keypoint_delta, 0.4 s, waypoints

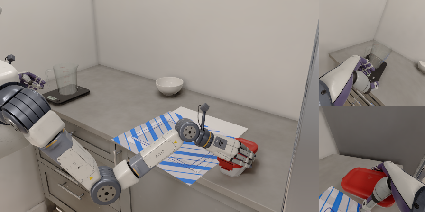R 269 657 977, 49 75 45, 79 -16 -59, 96, tips 15 -20 120, 22 103 125, 4 101 125, -12 100 121, -28 113 96. L -572 587 1473, 81 57 16, 20 0 -98, 34, tips 15 -22 124, 21 -71 126, 4 -72 125, -13 -72 122, -28 -73 109. Base. Camera 714, 0 43 90, 100 1 0

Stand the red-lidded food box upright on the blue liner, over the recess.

R501502500504498497493502505t500519506i500494502m500495500r500504501l499492505 L501500500500500496499500505t500500500i500500500m500500500l500500500 B500500500
